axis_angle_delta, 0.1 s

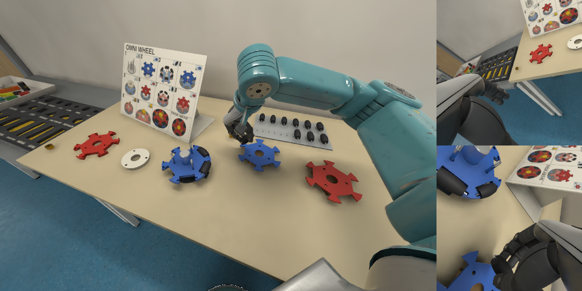R 483 -238 87, -14 -46 -88, 90 31 -30, 19, tips 15 30 124, 24 64 125, 6 64 125. L 331 437 268, 0 0 -100, -100 0 0, 96, tips 15 12 123, 21 -106 124, 4 -106 125. Base. Head -23 44. Camera 202 -31 383, 66 -27 -70, -38 -92 0

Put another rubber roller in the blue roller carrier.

right position: 2.2 4.6 1.0; rotation: -0.23 0.37 -0.90 10.0; gripper: 0.4; thumb: 0.0 0.4 -0.1; index: -0.1 -0.2 0.0; middle: 0.0 -0.2 -0.1
left position: 0.0 0.0 0.0; rotation: -0.97 -0.12 -0.22 0.1
base: 0.0 0.0 0.0
head: 0.2 0.0
